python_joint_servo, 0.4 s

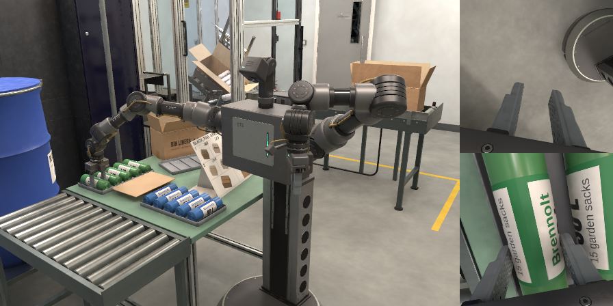R joints -63 119 0 61 -32 33 3, 410 -782 36, 2 -11 -99, -99 -14 0, 54. L joints 155 53 -126 132 -81 39 -65, 361 366 320, 0 0 -100, -70 -71 0, 30. Torso joints 675. Base. Camera 1319 1008 826, -68 -65 -32, -69 73 -2
right.servo_j([-1.092, 2.082, 0.006, 1.062, -0.555, 0.570, 0.058])
right.gripper.move(0.054)
left.servo_j([2.702, 0.925, -2.207, 2.296, -1.422, 0.676, -1.140])
left.gripper.move(0.030)
torso.move(0.675)
base.move(0.000, 0.000, 0.000)

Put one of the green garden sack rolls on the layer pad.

right.servo_j([-1.006, 2.087, -0.037, 1.090, -0.597, 0.575, 0.037])
right.gripper.move(0.043)
left.servo_j([2.704, 0.929, -2.208, 2.298, -1.424, 0.676, -1.142])
